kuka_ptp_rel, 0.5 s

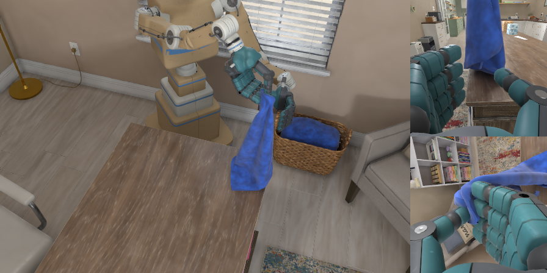R joints 106 18 29 27 -86 163, 848 -71 1205, 63 25 -74, -60 -45 -66, 0, tips 0 -26 177, 43 0 182, 14 0 182, -14 0 182, -43 0 182. L joints 35 17 84 82 -44 35, 759 86 928, 68 -73 -1, -73 -68 0, 51, tips 0 40 180, 43 -37 184, 14 -37 184, -14 -37 184, -43 -37 184. Torso joints 367. Camera 1728 -751 2145, -61 31 -73, 45 89 0

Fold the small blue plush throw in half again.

R: GRIP(0.0)
L: GRIP(51.3)
